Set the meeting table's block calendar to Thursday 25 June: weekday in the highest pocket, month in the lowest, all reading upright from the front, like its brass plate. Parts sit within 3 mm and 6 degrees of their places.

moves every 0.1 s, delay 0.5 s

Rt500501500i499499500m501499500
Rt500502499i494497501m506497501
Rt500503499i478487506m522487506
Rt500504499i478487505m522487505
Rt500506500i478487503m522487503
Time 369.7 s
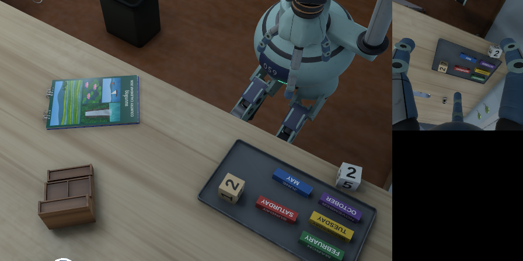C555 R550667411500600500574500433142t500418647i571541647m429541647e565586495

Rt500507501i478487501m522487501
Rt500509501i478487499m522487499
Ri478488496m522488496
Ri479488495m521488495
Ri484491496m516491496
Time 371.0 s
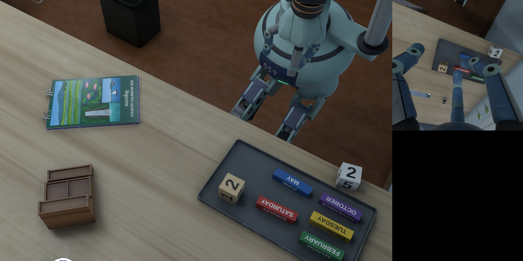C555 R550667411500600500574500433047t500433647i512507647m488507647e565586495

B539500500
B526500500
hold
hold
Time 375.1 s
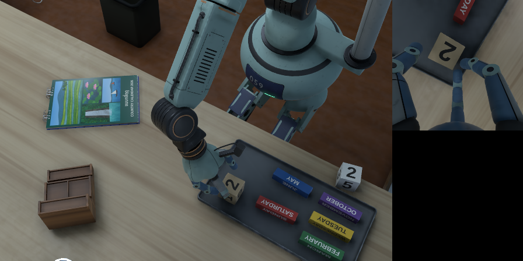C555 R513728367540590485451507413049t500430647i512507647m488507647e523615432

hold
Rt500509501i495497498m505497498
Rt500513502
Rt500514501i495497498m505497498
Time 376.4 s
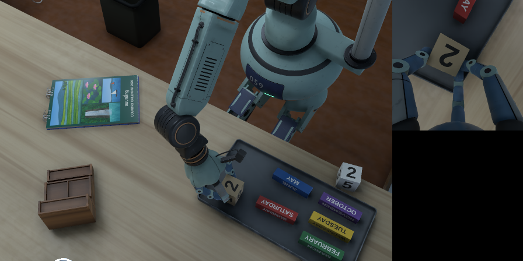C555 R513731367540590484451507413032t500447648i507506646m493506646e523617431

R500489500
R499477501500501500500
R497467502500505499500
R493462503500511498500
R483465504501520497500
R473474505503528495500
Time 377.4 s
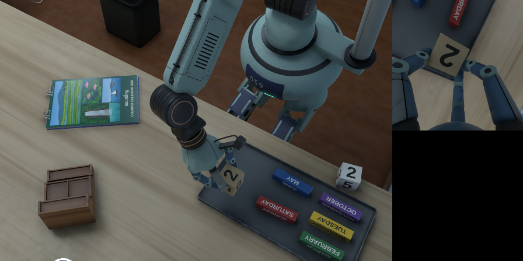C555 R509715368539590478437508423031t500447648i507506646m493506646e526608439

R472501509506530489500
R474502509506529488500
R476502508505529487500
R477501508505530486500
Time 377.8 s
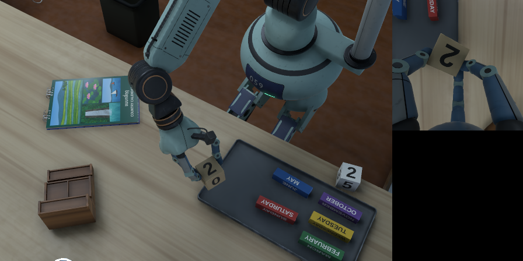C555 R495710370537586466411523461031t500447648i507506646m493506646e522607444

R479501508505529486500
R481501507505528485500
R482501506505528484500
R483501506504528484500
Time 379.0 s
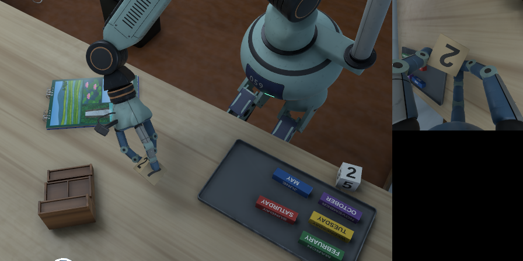C555 R468711379530573439473568569031t500447648i507506646m493506646e509612451

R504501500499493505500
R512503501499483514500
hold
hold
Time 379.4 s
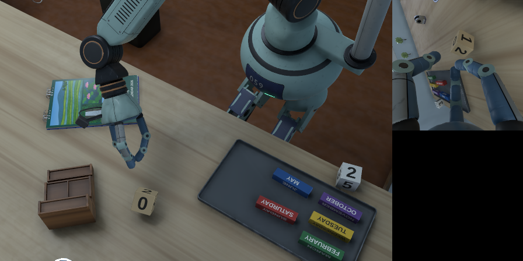C555 R461709379525567430522566572019t500461647i507499644m494498644e506613453

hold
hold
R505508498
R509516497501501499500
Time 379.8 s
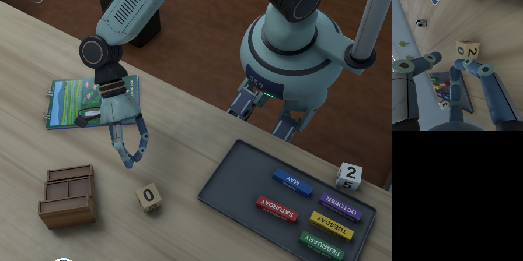C555 R462710379525568431515567572019t500461647i507498644m494498644e507613452

R511516497503507492500
R511512498506513486500
R511508498508518482500
R511506497509521479500
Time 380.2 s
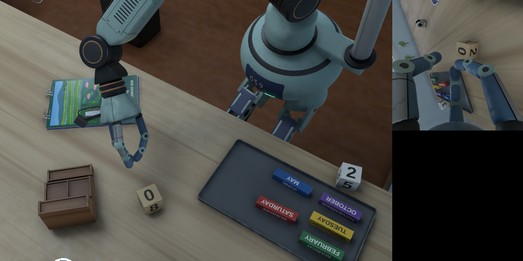C555 R463711379525568431515567572019t500461647i507498644m494498644e507613452

R510505496510522479500
R509505496510521479500
R508504497509521480500
R506505497508520482500
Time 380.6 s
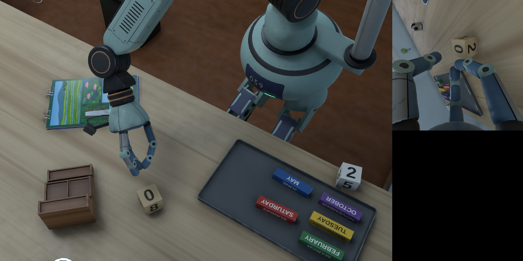C555 R467716378526569432539557572019t500461647i507498644m494498644e507614450

R504505497507517485500
R504505497506514487500
R504506497504510490500
R503507497503507493500
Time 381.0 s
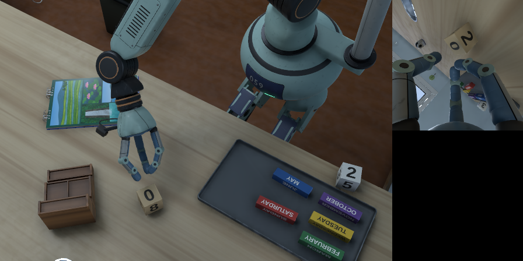C555 R471719376526570433575529559019t500461647i507498644m494498644e508614449

hold
R500501500
hold
hold
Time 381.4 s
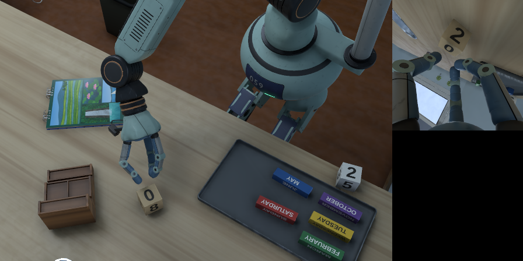C555 R473721375526570434590508543019t500461647i507498644m494498644e508614448

Rt500491500i503507502m497507502
Rt500489501
Rt500489500i503506502m497507502
Rt500489500i503503501m496504502
Rt500489499
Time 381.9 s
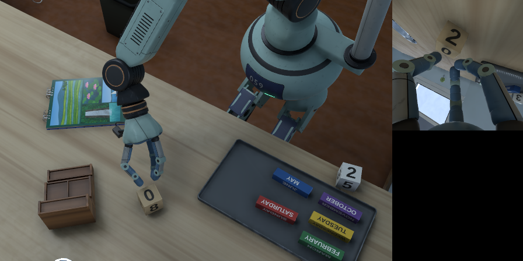C555 R473722375526570434591505541019t500461647i507498644m494498644e508615447

Rt500489499
Rt500491499m499501500
hold
Rt500496500
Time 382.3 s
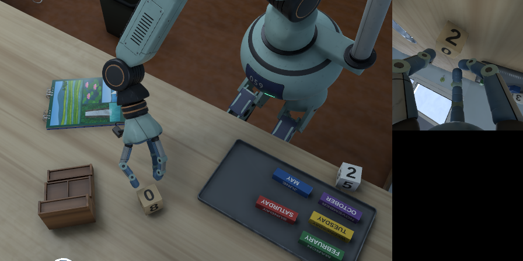C555 R473722375526570434591505541033t500448647i510505646m490505646e508615447

Rt500497500
Rt500497500
Rt500497500
R500501499t500497500
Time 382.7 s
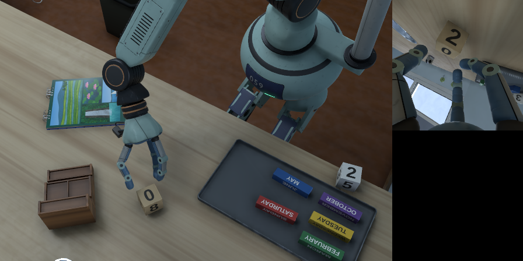C555 R473722375526570434591505541044t500435646i511506646m488507647e508615447

R501507497
R503515496
R503519494
R502520493
R502516495
R502512497
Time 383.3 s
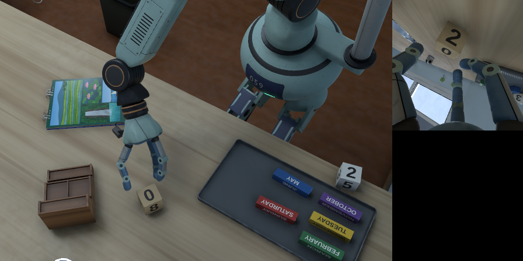C555 R473723374526570434591505541048t500431646i511506646m488507647e508616447

hold
hold
R500500500
hold
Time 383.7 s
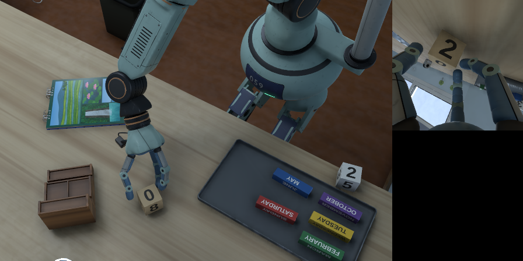C555 R475731372526570434591505541048t500430646i511506646m488507647e505620444

Rt500512502i495497499m505497499
Rt500514502
Rt500514501i495497498m505497498
Rt500514500i496498498m505497498
Rt500514500i494496497m506497498
Rt500514499m505496497
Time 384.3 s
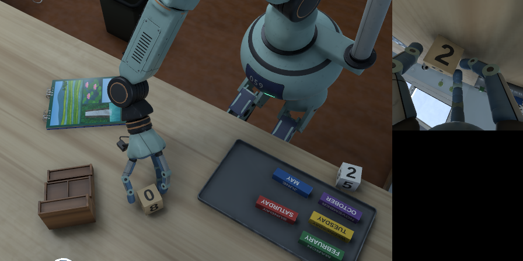C555 R475733371526570434591505541048t500431647i511506646m488507647e505621443

Rt500514499i495494496m506494496
Rt500514499i495492496m505492496
Ri495491496m504491496
Ri496492497
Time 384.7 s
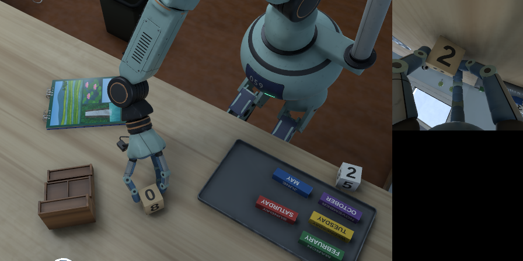C555 R475733371526570434591505541032t500445648i507505646m493505646e505621443

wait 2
R500490500
R499480501500498501500
R496479505497492508500
R492485509494485515500
R489493512492480518500
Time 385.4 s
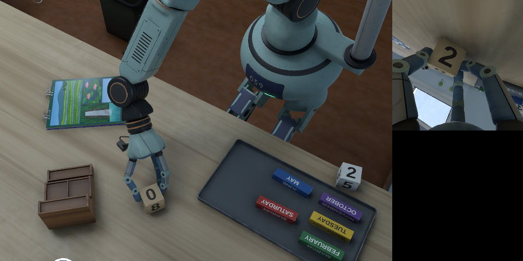C555 R475733371526570434591505541031t500447648i507506646m493506646e505621443

R486498514491477520500
R485502515491476521500
R486503513491476521500
R487504512492477521500
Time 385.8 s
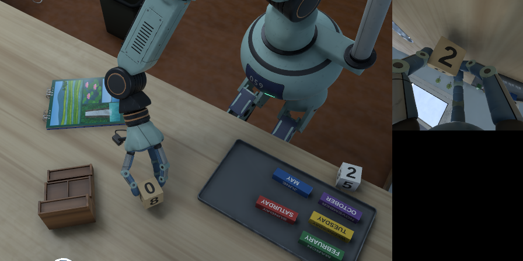C555 R473725373525571434585517551031t500447648i507506646m493506646e507617446

R487504511491477521500
R486503510491476521500
R487502509491476521500
R487501509491476521500
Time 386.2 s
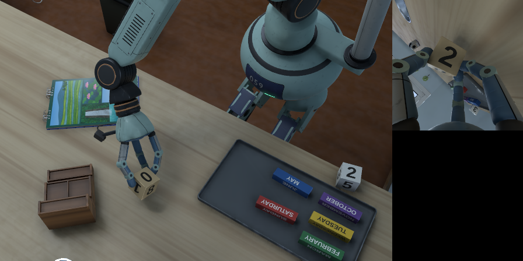C555 R467725379527570434552547571031t500447648i507506646m493506646e504618449

R488500509490476521500
R488500508490476521500
R487500508490476521500
R488500508491477520500
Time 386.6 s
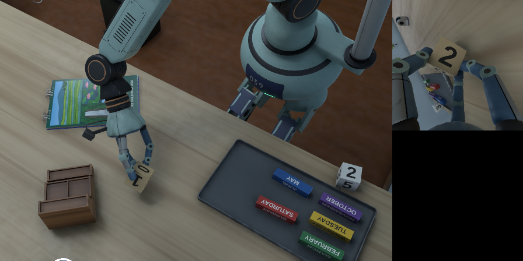C555 R462727384528570435507566575031t500447648i507506646m493506646e500621450

R488499508491477521500
R489498508490476521500
R490498508490476520500
R489498509490476521500
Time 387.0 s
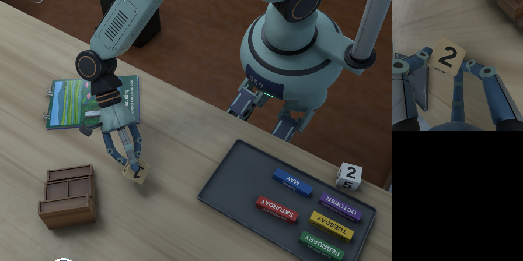C555 R456727388529570435460571558031t500447648i507506646m493506646e497623452

R489497509490476521500
R490496510490476521500
R490497510490476520500
R490499511491476519500
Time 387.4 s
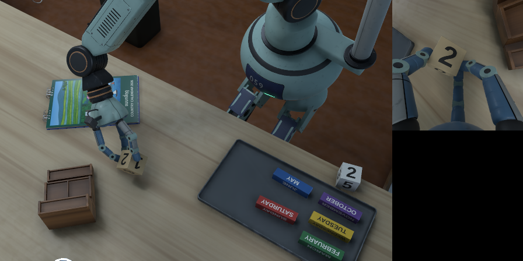C555 R451726391530570436424558528031t500447648i507506646m493506646e494625454

R491502511491477518500
R494506507492480515500
R496510504494483512500
R498512501496487508500
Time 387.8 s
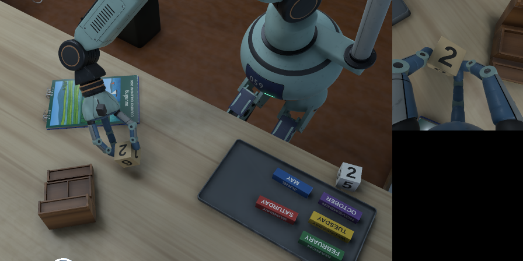C555 R447725396531571437406532490031t500447648i507506646m493506646e492626456

R498512500497492505500
R499509499498496502500
R500505499
R500502500
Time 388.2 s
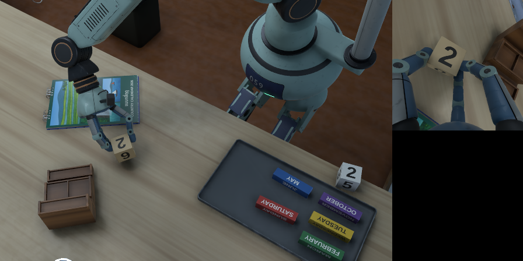C555 R444727399534571439409507458031t500447648i507506646m493506646e490630457

hold
R500500500
hold
Rt500489499i503502500m497502500
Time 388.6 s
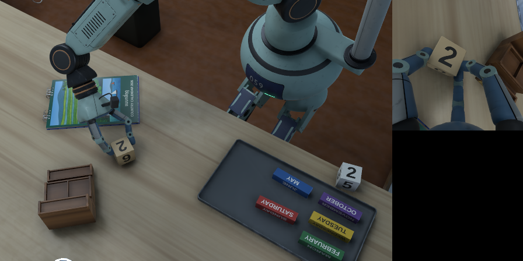C555 R444731399536571439413502451031t500447648i507506646m493506646e488634456

hold
Rt500489499m497502500
R500500500500500501500t500490498i504502500m496502500
Rt500495499i504501500m496501500
R500500500500500500500t500499500
Rt500503501i502500501m498500501
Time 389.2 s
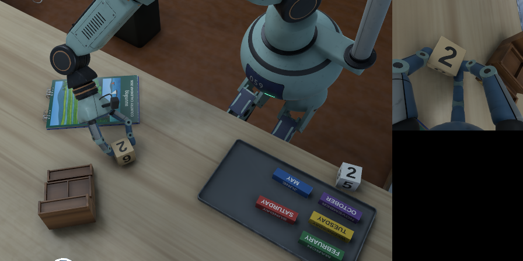C555 R444731399536571439413502451035t500442648i507506646m492506646e488634456

hold
Rt500502500
Ri500499500
hold
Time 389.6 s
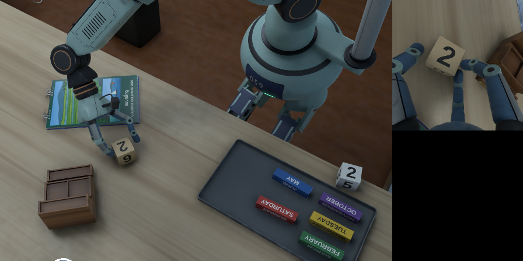C555 R444731399535571439413501451049t500432646i512508646m488508646e488633456

hold
R499492501501500501500
R499485502504500502500
R501486499512500505500
R503492495519500509500
R503495492523500512500
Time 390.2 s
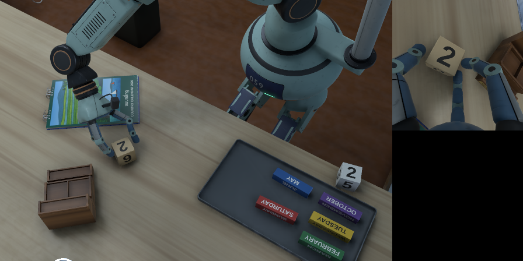C555 R444731399535571439413502451048t500435647i513508647m486508647e488633456

R504496492525500512500
R503497492526500512500
R503497492525501513500
R503498491525501513500
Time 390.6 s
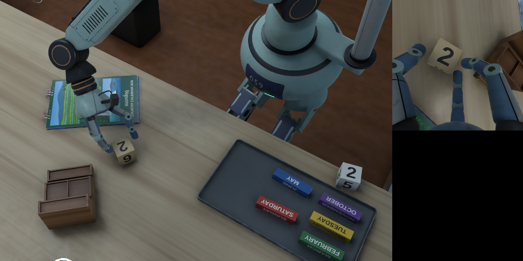C555 R444727399531580448413503452048t500435647i513508647m486508647e493627454

R503498492526500513500
R503499492526500513500
R504500491527500513500
R504501492527501513500
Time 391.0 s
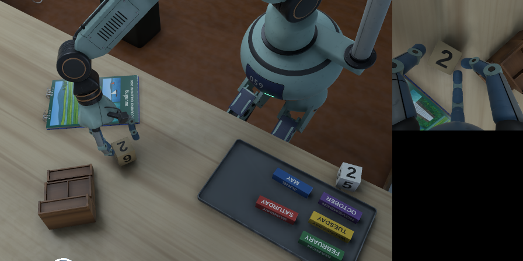C555 R444726397516597481412505453048t500435647i513508647m486508647e502623445

R504501492526501513500
R504501493523500511500
R503501494519500509500
R503503496513500507500
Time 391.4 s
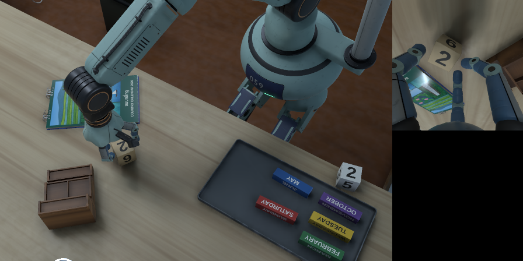C555 R445725395497598517411506455048t500435647i513508647m486508647e506628434

R503504497508500504500
R502502499505500502500
hold
R500500500
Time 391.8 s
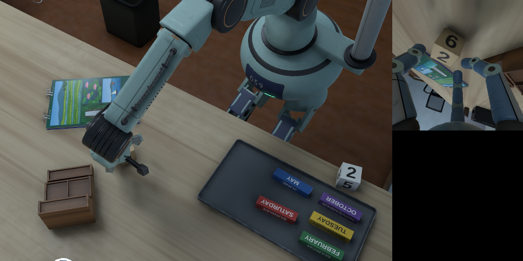C555 R446724392482585550409506458048t500435647i513508647m486508647e509641422

hold
R500501500
R498506501
R497511503500501500500
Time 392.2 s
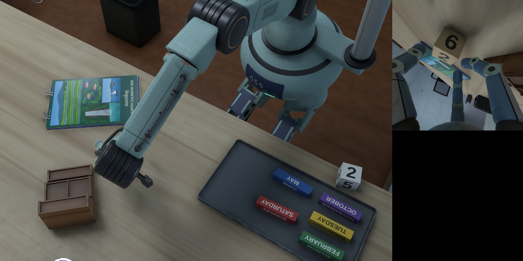C555 R447725391478578559409505459048t500435647i513508647m486508647e510645419

R497514504
R498514504
R499512504
R499508503
R499504501
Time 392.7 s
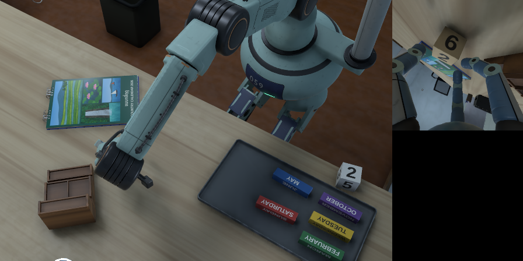C555 R446727392478577559409505459048t500435647i513508647m486508647e509647419

hold
hold
hold
Rt500514501i495497499m504497499
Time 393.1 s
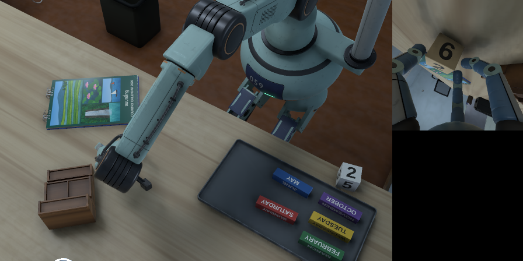C555 R446732393478577559409506459048t500435647i513508647m486508647e508649419

hold
Rt500514500i495497499m504497499
Rt500513499i495497498m505497499
Rt500514499i495495497
Rt500514499
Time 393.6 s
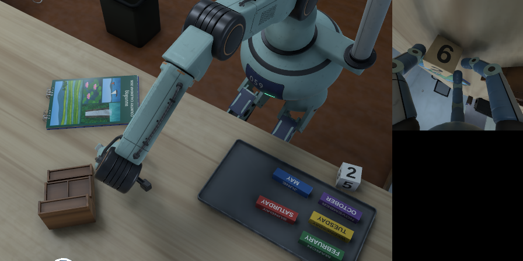C555 R445733393478577559409505459047t500436647i513508647m487508647e508649419

Rt500514499m504495498
hold
hold
R500490500
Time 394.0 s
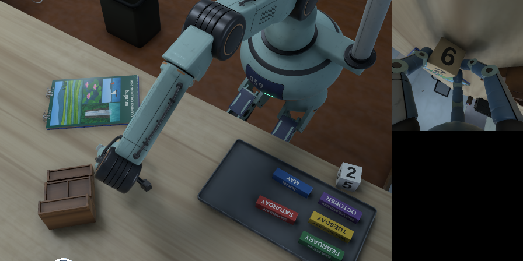C555 R445733393478577559409505459035t500448647i509508647m490507647e508649419

R500479500498500500500
R499471498492500498500
R496469496485501496500
R490471493478502494500
R485475489473503493500
